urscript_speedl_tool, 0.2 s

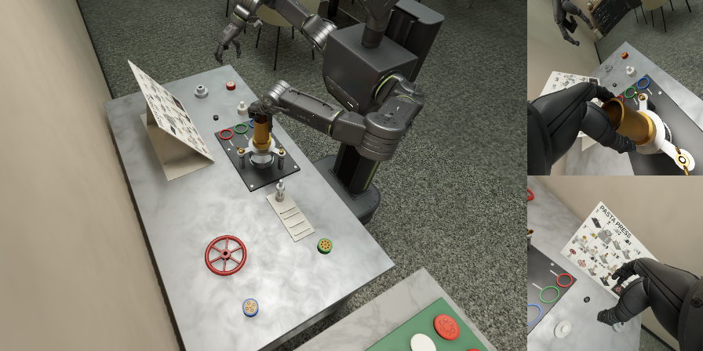R -128 624 1015, 0 100 0, -88 0 -48, 58, tips 12 4 105, 20 75 106, 5 75 106, -8 34 55, -18 33 50. L -4 707 761, 0 100 0, 56 0 -83, 72, tips 13 4 104, 20 -81 105, 5 -81 105, -9 -33 55, -18 -33 50. Base. Camera 916, 0 80 60, 100 0 0

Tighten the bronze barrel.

speedl(in_tool([0.000, 0.000, 0.000, 0.00, 0.00, 0.00]), a=5) # right
rq_move(70) # right
set_thumb([0.000, 0.000, 0.000]) # right
set_index([0.000, 0.000, 0.000]) # right
set_middle([0.000, 0.000, 0.000]) # right
set_ring([0.000, 0.000, 0.000]) # right
set_little([0.000, 0.000, 0.000]) # right
speedl(in_tool([0.003, 0.006, 0.000, 0.01, -0.02, -1.72]), a=5) # left
rq_move(25) # left
set_thumb([0.000, 0.000, 0.000]) # left
set_index([0.000, 0.000, 0.000]) # left
set_middle([0.000, 0.000, 0.000]) # left
set_ring([0.000, 0.000, 0.000]) # left
set_little([0.000, 0.000, 0.000]) # left
set_base([0.000, 0.000, 0.00])
